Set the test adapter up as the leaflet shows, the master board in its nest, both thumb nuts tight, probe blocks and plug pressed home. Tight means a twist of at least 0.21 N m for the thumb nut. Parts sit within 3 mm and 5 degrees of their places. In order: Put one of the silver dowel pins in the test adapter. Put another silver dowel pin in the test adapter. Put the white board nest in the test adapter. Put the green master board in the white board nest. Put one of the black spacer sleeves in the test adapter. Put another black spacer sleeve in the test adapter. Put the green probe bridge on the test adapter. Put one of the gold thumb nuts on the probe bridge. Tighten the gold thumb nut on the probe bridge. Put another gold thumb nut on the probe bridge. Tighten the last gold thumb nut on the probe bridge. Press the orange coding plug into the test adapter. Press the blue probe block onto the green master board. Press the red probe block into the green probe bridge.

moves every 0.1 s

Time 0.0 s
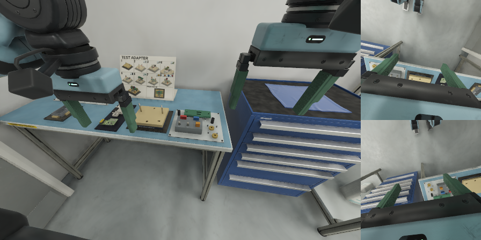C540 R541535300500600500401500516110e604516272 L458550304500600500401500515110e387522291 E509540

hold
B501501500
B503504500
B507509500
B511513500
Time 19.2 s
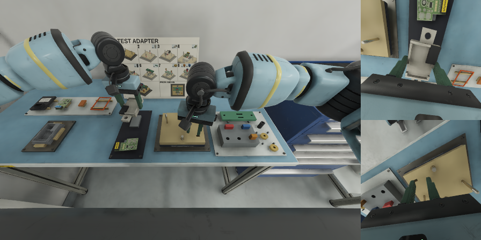C550 R516597318500600500405500531029e591537298 L451587342499600500401499517065e394537291 E500550

R557499514500538500500 L522496495500542500500e511499506
R557499513500539500500 L524499495500545500500e514500508
R558498513500540500500 L526501494500545500500e515501508
R558499513500540500500 L528501494500545500500e516502508
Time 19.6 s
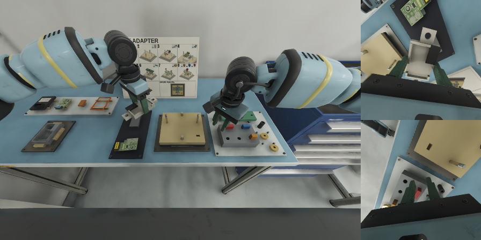C550 R538596323499600500433500574029e610537288 L460586340500600500427500568065e399537294 E500550

R557499515500539499500 L528499494500545500500e517500508
R558501514499539499500 L527501493499545500500e518501508
R558499514500539500500 L528500493500545500500e519501508
R559498514501539500500 L528500494500546499500e519501507
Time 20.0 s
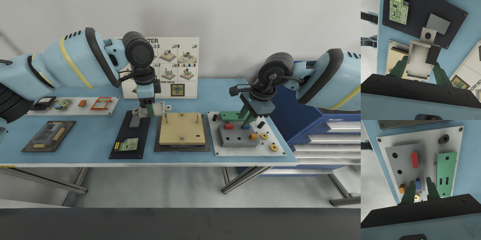C550 R567596330500600500495500600029e623537277 L474587336500600500496500600065e408537298 E500550

R559498512500538499500 L527500494500546500500e520501507
R550500511500533499500 L527498495500545500500e521499506
R538507508500526500500 L527501494500545500500e521501506
R524512506500517500500 L527500494500545499500e520501505
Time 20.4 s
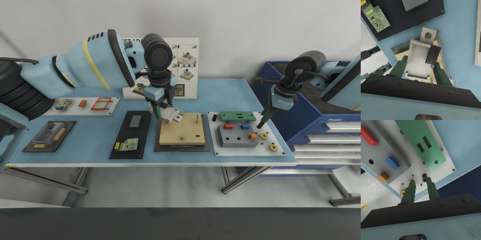C550 R589597334500600500544500590029e630538269 L486587334500600500561500579065e417538301 E500550

R511519502 L527501492500546500500e522502505
R503515502 L524499493500545500500e521500504
R501508501 L519502495500545500500e517501503
L516507496500537500500
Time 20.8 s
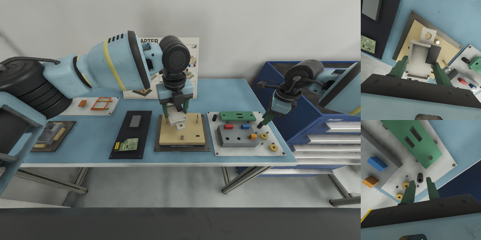C550 R592603335500600500550500587029e630541269 L497588331500600500598500521065e425538302 E500550

R499500499 L516515496500522500500
L513521497500509500500
L506524499500503500500
L501518501
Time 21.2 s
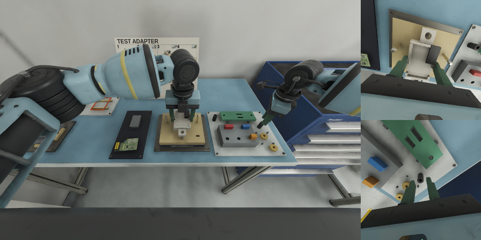C550 R592603335500600500550500587029e630541269 L502596330499600500600501500065e430543303 E500550

L500508500
L500501500
hold
hold
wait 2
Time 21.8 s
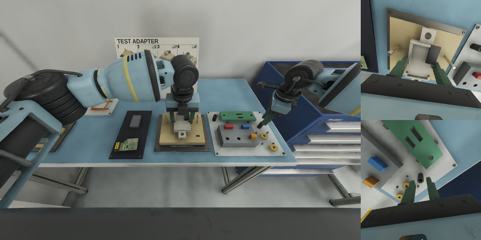C550 R592603335500600500550500587029e630541269 L502598330499600500600501500065e430544303 E500550

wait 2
L500500500
L500502500501501499500
L500507500
L500510500
L500506500
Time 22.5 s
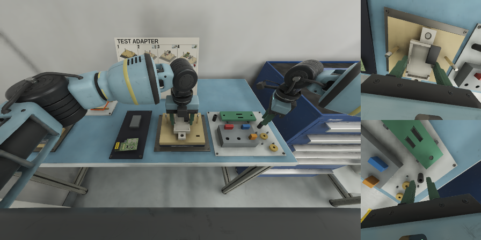C550 R592603335500600500550500587029e630541269 L502601330500600500600500500065e429546303 E500550

hold
hold
L501503500
L501507500500499500500
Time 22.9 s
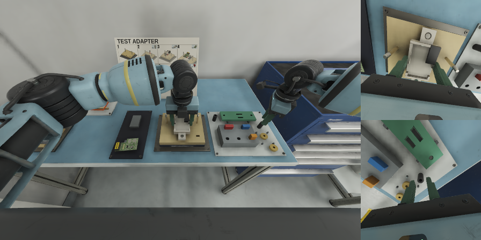C550 R592603335500600500550500587029e630541269 L502602330500600500600500500065e429547303 E500550

L501508500
L500506500
L500503499
hold
